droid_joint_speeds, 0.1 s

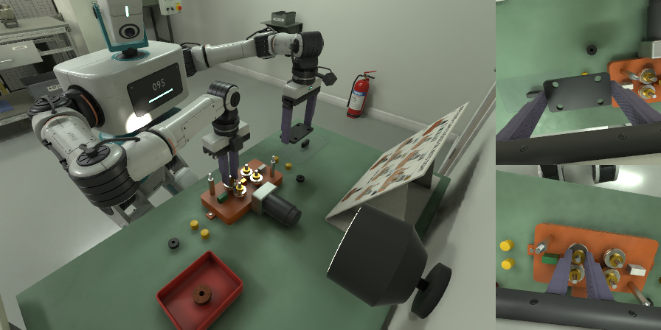R joints 93 22 -85 106 -85 95 -79, 394 -42 72, 0 1 -100, 29 96 1, 23. L joints 101 32 -85 81 -83 102 34, 522 175 146, 0 0 -100, -29 -96 0, 111. Torso joints 241. Base. Camera 692 -508 575, -35 69 -64, 89 45 -1

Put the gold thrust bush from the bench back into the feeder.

[-0.04, -0.02, -0.04, 0.00, -0.06, -0.04, 0.02, 1.00, 0.00, 0.00, 0.00, 0.00, 0.00, 0.00, 0.00, 0.21, 0.000, 0.000, 0.000, 0.00]
